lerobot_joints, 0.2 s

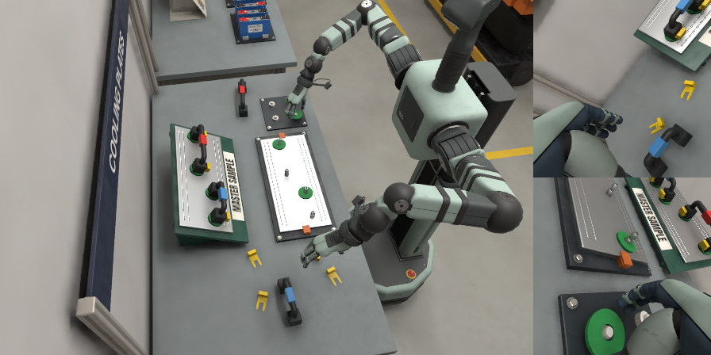R joints 152 84 11 120 36 0 -96, 413 -323 39, 0 0 -100, 81 59 0, 63, tips 13 2 105, 20 77 105, 6 77 105, -9 34 55. L joints 155 64 35 97 59 -9 -60, 514 411 243, 0 0 -100, -100 0 0, 81, tips 13 10 103, 18 -89 104, 3 -89 105, -11 -90 102. Torso joints 752. Base. Camera 739 852 1199, -10 -59 -80, -99 17 0
{"right_j1.pos": 151.6, "right_j2.pos": 84.1, "right_j3.pos": 11.2, "right_j4.pos": 119.9, "right_j5.pos": 35.6, "right_j6.pos": 0.2, "right_j7.pos": -96.3, "right_grip.pos": 78, "right_thumb_x.pos": 12.9, "right_thumb_y.pos": 1.5, "right_thumb_z.pos": 104.6, "right_index_x.pos": 19.7, "right_index_y.pos": 76.7, "right_index_z.pos": 105.2, "right_middle_x.pos": 5.5, "right_middle_y.pos": 77.0, "right_middle_z.pos": 105.0, "right_ring_x.pos": -8.5, "right_ring_y.pos": 33.6, "right_ring_z.pos": 55.2, "left_j1.pos": 155.5, "left_j2.pos": 63.6, "left_j3.pos": 34.6, "left_j4.pos": 97.3, "left_j5.pos": 59.3, "left_j6.pos": -8.6, "left_j7.pos": -60.0, "left_grip.pos": 100, "left_thumb_x.pos": 12.6, "left_thumb_y.pos": 10.3, "left_thumb_z.pos": 103.3, "left_index_x.pos": 17.7, "left_index_y.pos": -89.0, "left_index_z.pos": 104.3, "left_middle_x.pos": 3.3, "left_middle_y.pos": -89.5, "left_middle_z.pos": 105.3, "left_ring_x.pos": -10.6, "left_ring_y.pos": -90.1, "left_ring_z.pos": 102.1, "t1.pos": 752.0, "forward.pos": 0.0, "left.pos": 0.0, "turn_left.pos": 0.0}

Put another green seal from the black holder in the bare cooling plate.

{"right_j1.pos": 149.1, "right_j2.pos": 83.5, "right_j3.pos": 10.7, "right_j4.pos": 119.4, "right_j5.pos": 32.5, "right_j6.pos": 0.7, "right_j7.pos": -97.5, "right_grip.pos": 78, "right_thumb_x.pos": 13.0, "right_thumb_y.pos": 1.2, "right_thumb_z.pos": 104.6, "right_index_x.pos": 19.7, "right_index_y.pos": 76.6, "right_index_z.pos": 105.2, "right_middle_x.pos": 5.5, "right_middle_y.pos": 77.3, "right_middle_z.pos": 105.0, "right_ring_x.pos": -8.5, "right_ring_y.pos": 33.5, "right_ring_z.pos": 54.7, "left_j1.pos": 155.5, "left_j2.pos": 63.7, "left_j3.pos": 34.6, "left_j4.pos": 97.3, "left_j5.pos": 59.3, "left_j6.pos": -8.5, "left_j7.pos": -60.0, "left_grip.pos": 100, "left_thumb_x.pos": 12.6, "left_thumb_y.pos": 10.3, "left_thumb_z.pos": 103.3, "left_index_x.pos": 17.8, "left_index_y.pos": -89.0, "left_index_z.pos": 104.3, "left_middle_x.pos": 3.3, "left_middle_y.pos": -89.5, "left_middle_z.pos": 105.3, "left_ring_x.pos": -10.6, "left_ring_y.pos": -90.1, "left_ring_z.pos": 102.1, "t1.pos": 752.0, "forward.pos": 0.0, "left.pos": 0.1, "turn_left.pos": 0.0}
